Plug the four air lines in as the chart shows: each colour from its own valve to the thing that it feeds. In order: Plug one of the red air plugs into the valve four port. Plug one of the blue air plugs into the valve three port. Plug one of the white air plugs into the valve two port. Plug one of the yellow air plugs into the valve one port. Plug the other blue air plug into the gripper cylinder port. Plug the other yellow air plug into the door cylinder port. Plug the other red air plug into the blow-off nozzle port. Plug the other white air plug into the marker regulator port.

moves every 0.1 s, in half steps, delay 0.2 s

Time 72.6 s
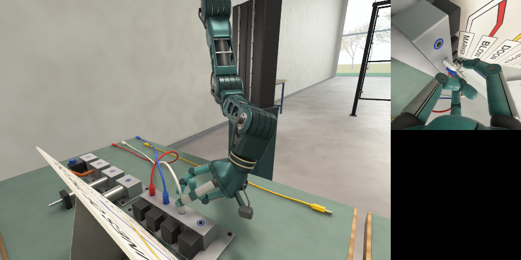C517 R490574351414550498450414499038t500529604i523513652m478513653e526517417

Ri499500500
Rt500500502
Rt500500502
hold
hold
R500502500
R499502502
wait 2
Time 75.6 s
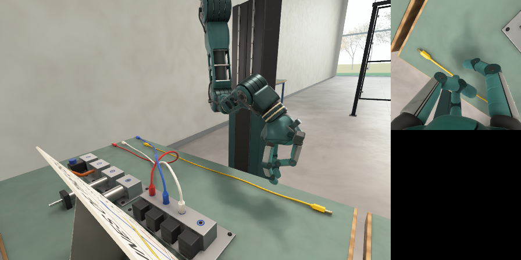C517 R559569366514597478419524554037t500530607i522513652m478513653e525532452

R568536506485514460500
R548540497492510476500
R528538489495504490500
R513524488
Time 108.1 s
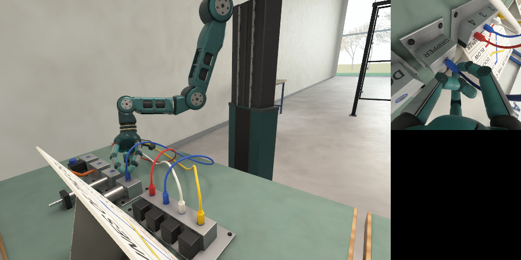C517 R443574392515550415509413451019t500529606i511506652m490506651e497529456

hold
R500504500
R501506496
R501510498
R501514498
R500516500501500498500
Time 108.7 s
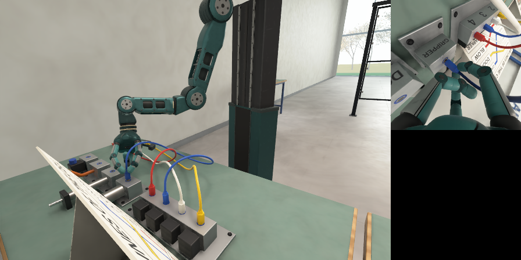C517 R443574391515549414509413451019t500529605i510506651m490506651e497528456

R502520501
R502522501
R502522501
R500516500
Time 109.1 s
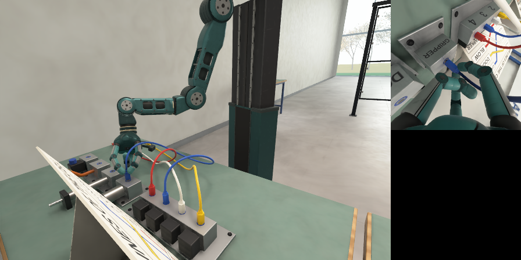C517 R443576391515549414509413452019t500529605i511506651m490506651e496528456

R501516503
hold
hold
hold
R501510503
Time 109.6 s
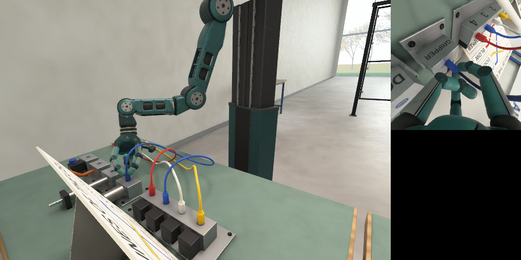C517 R443576391515548414509413452019t500529605i511506651m490506651e496528456

R501502503
R502498501
R502496501
R501494503
hold
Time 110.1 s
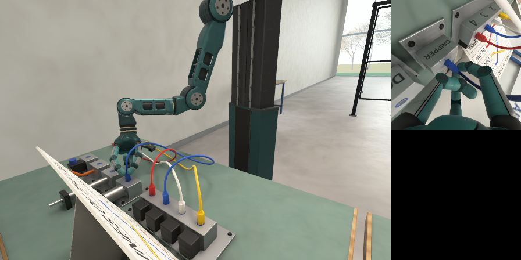C517 R443575391515550414508413451018t500529605i510506651m490506651e497529456

hold
hold
Rt500500501i508505499m492505499
hold
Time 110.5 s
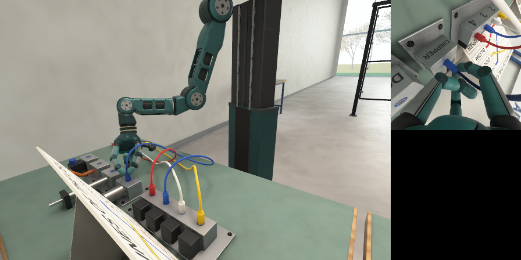C517 R443575391516550415508413451018t500529605i509505651m490506651e497529456

Ri508505499
Rt500500498i510506500m490506500
Ri507504502m493504502
hold
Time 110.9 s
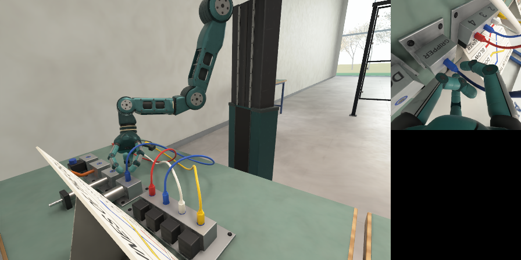C517 R443575391515550415508413451034t500529605i520512650m480511650e497528456

Ri501501502m499501502
hold
Rt500500501
Rt500500502
Rt500500502
hold
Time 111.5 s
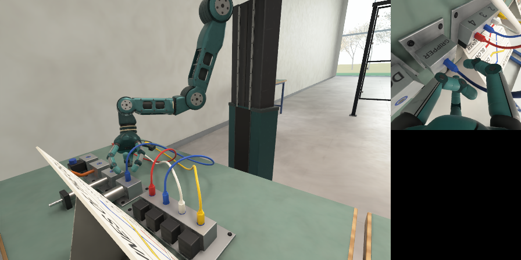C517 R443575391516550415508413451038t500530606i523513652m477513652e497528456

R499498502
R497496520
R493492542502500501500
R492488574511496506500
R491482599519490513500
R493480617531486520500
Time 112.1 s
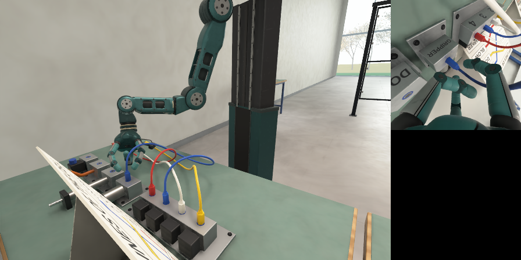C517 R442574397515551415509414450038t500530606i523513652m477513652e498529458

R495478622541482526500
R498478621549480529500
R500480615549478529500
R503482612550478527500
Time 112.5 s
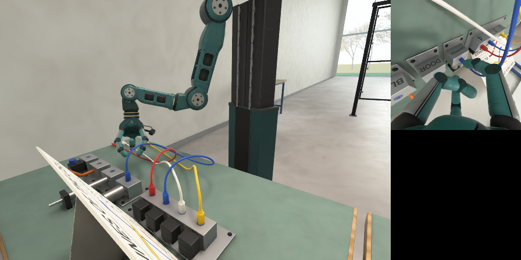C517 R440570421514571431527430434038t500530606i523513652m477513652e501530462

R504482608550480527500
R503482606552480528500
R503484606552480528500
R504486604552478528500
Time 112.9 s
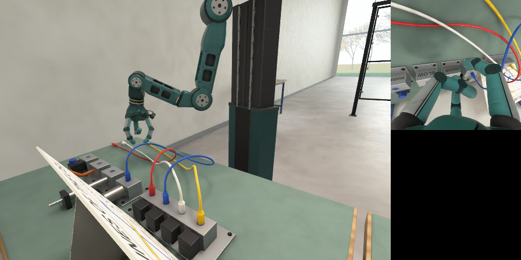C517 R440566448504594465551468420038t500529606i523513652m477513652e508532463

R504490604552480528500
R501494605552480528500
R500500604552480526500
R495514599549480524500
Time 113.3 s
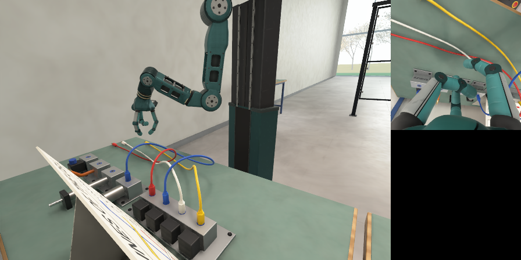C517 R441564467490599494563502422038t500530606i523513652m477513652e520533465

R490528590544484520500
R488540560529490515500
R486540531
R489528511
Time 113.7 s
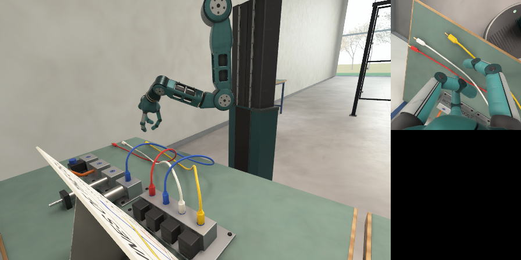C517 R439569488473593524569536437038t500529606i523513652m477513652e531532466

hold
hold
hold
hold
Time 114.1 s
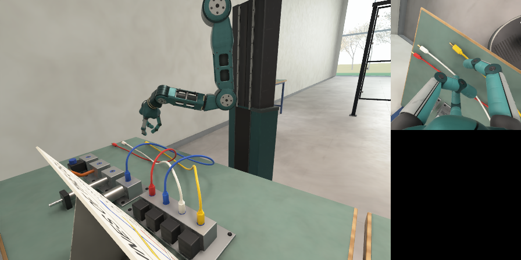C517 R437572490472593525569537438038t500530606i523513652m477513652e531532466

R495514507500502500500
R491530518500506500500
R484548530501512498500
R480558537501514498500
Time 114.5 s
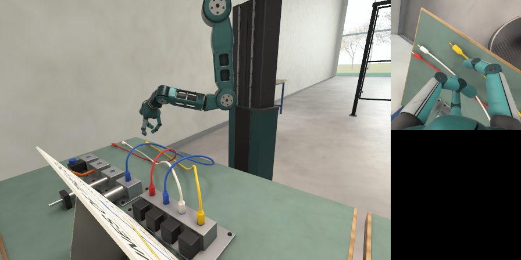C517 R437574491472593525568537437038t500529606i523513652m477513652e530533466

R480560535500512500500
R485552529502510501500
R489538517
R495524509
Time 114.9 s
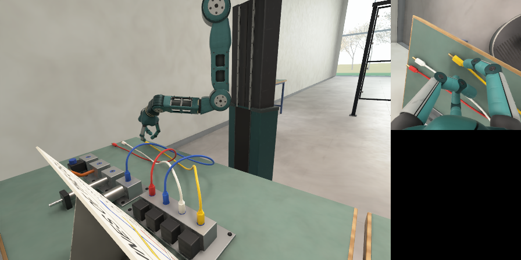C517 R433585498475593527563537432038t500530606i523513652m477513652e524533466

R497512503
hold
hold
hold
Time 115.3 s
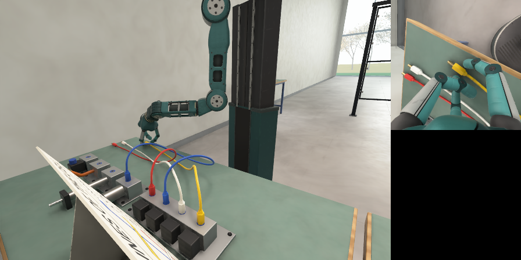C517 R432590500475593529562538431038t500530606i523513652m477513652e522533466

Ri491495500m509495500
Ri489493498m511494498
Ri488493497m512493497
Ri487493496m513493496
Ri487493495m512493496
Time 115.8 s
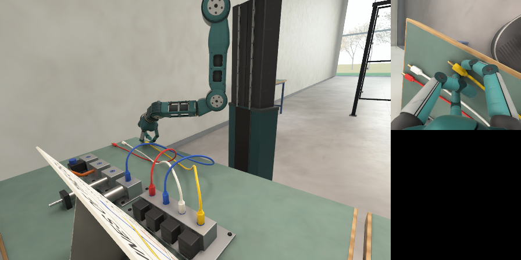C517 R432590500475593529562538431026t500529606i515508651m485508651e522533466

Ri487492494m512493495
Rm513492493
hold
Rt500500498m513493493
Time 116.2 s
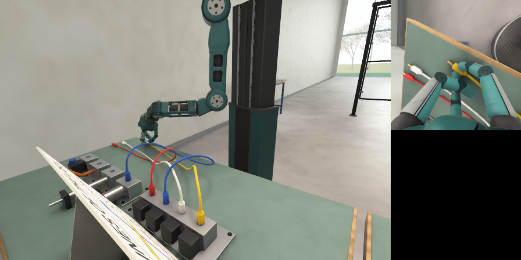C517 R432590500475593529562538431020t500529606i511507652m489507652e522533466

hold
hold
R504484495
R507466486496502500500
R506450462484510498500
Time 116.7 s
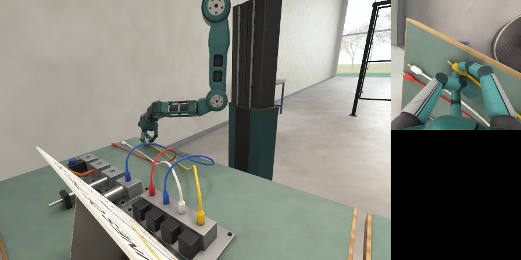C517 R432589499476593529562538431021t500529604i511507652m489507652e523533466

R504446437469516497500
R498448418457520495500
R496454409448524491500
R491462405444526490500
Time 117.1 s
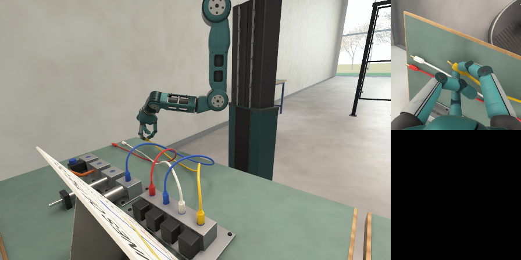C517 R433578485480597509554519418020t500529605i511507652m489506652e521533466

R490468407444526490500
R490472407444526490500
R490474407444526490500
R487478408444526490500
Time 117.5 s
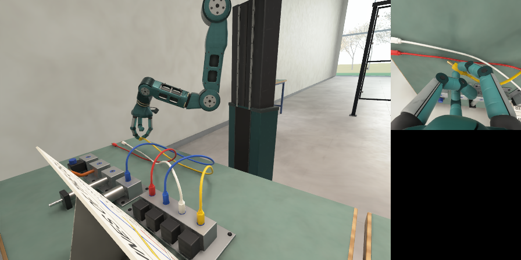C517 R432572468484596479540486409020t500529604i511507652m489506652e512532465

R487480408445526488500
R487482408445526488500
R487484408445526488500
R488488406443526487500
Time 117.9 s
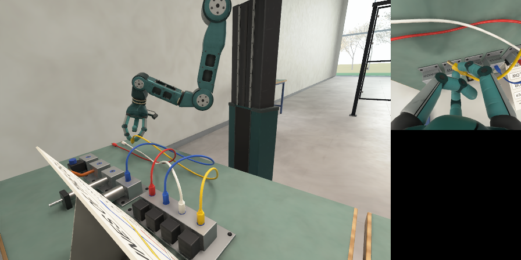C517 R430567448484583447521450416020t500529604i511507652m489507652e505531465

R488490406444526485500
R489498404445526486500
R486506405447526487500
R487520410451524488500
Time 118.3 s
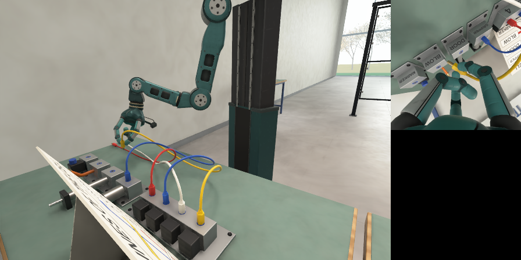C517 R427565425478556420499418442020t500529605i511506652m489507652e504531465

R487532420459520489500
R490540447475512493500
R493540472488506498500
R495526490
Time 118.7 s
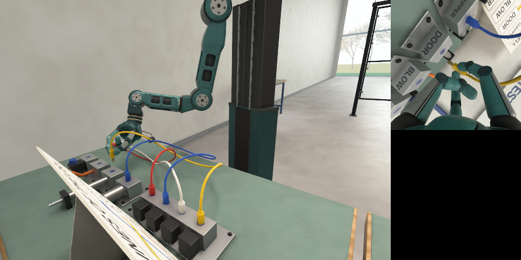C517 R425570411472539412489408463020t500529604i511506652m489507652e505531464

R499512497
hold
hold
hold
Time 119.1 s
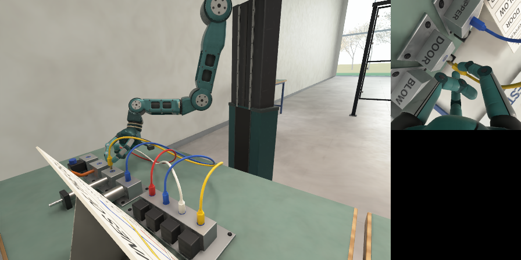C517 R425573410471537412489407465020t500529605i511506652m489507652e505531463

hold
hold
hold
R501502498500500496500
R503502499498500493500
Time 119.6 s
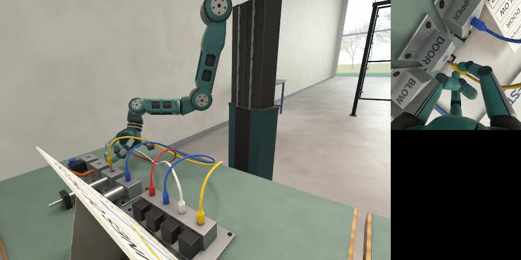C517 R425574410471537412489407465020t500529604i511506652m489507652e505531463

R502504501498500493500
R502506501
R500506500
hold
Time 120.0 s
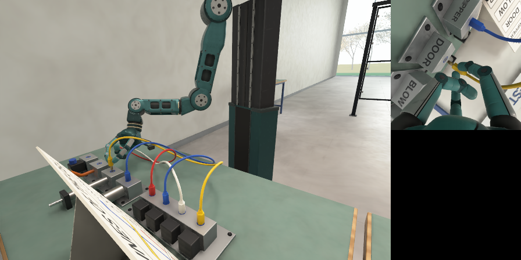C517 R425574410472538412485407465020t500529604i511506652m489507652e503531463

hold
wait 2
R502504501
R501506503
R501508503499500497500
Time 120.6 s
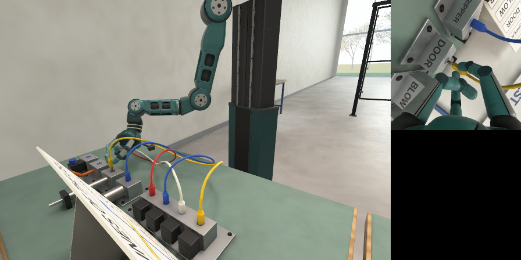C517 R425575410472538412485407465020t500529604i511506652m489507652e503531463

R500508500
R500510500
R501510498
R500512500
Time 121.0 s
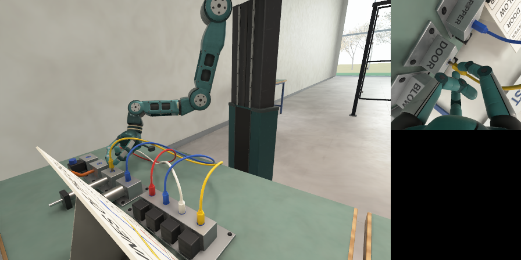C517 R425577410473537411484407466021t500529604i511506652m489507652e503531463

R501514498
hold
hold
hold
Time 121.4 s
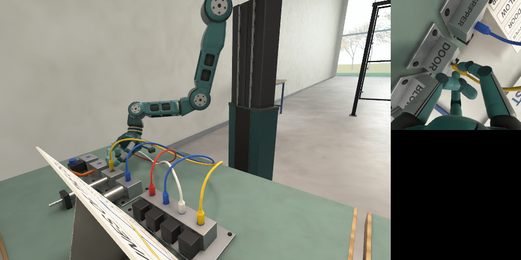C517 R425578410473537411484407466020t500529605i511507652m489507652e503531463

hold
Ri506504500m494504500
Rt500500501i508505499m492505499
hold
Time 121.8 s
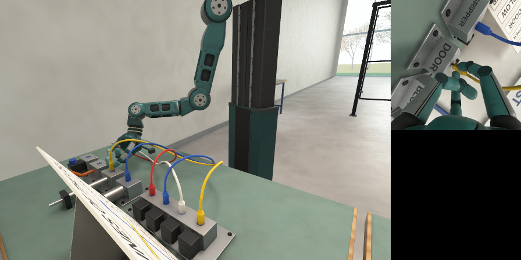C517 R425578410473537411484407466021t500529604i512507652m488507652e503531463

Rt500500502i506503500m494503500
Ri501500501m499500501
Ri499499501m502499501
Ri498499501
